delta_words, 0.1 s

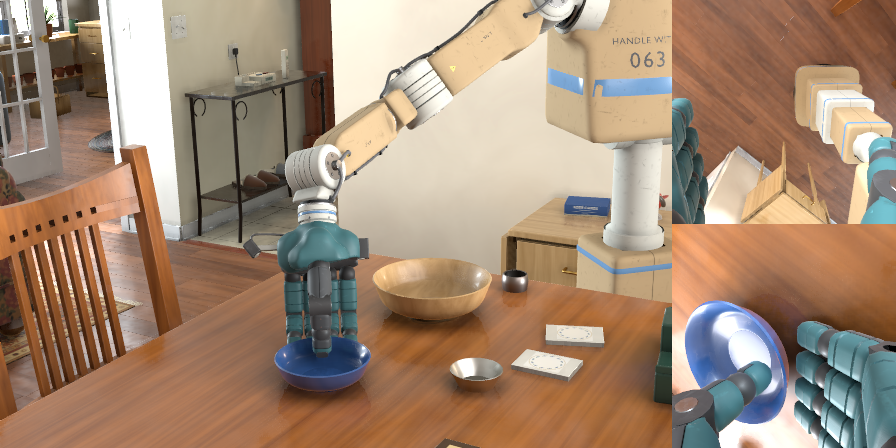R -42 605 1378, 1 88 -47, -2 47 88, 22, tips 0 -26 181, 43 22 184, 14 22 184, -14 22 184, -43 22 184. L 1015 207 1857, 1 100 0, -98 1 -22, 156, tips 0 97 180, 43 -93 183, 14 -93 183, -14 -93 183, -43 -93 183. Camera 641, -1 29 96, 100 4 0

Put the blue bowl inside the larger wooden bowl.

R right 0 tipaway 0 open 1t500500500i500500499m500500499r500500499l500500499 L right 0
